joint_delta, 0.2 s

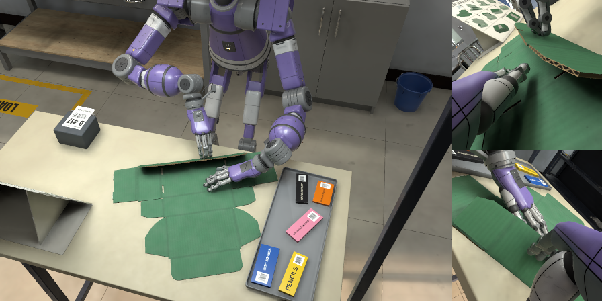R joints 82 30 -73 118 28 -75 51, 469 29 842, 7 3 -100, 85 52 7, 96, tips 15 -12 123, 21 106 124, 3 107 125, -13 108 121. L joints 58 25 -14 75 71 -72 -61, 574 164 767, 10 -19 -98, -43 88 -22, 30, tips 56 -104 75, 27 -144 97, 6 -154 100, -18 -145 97. Torso joints 390. Base. Camera 1414 398 1916, -64 -20 -74, -28 96 -2

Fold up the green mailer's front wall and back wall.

R496512502517500504500500t500500500i500500500m500505499r500502500 L503500496498497497501499t500500500i500500500m502500499r500500500
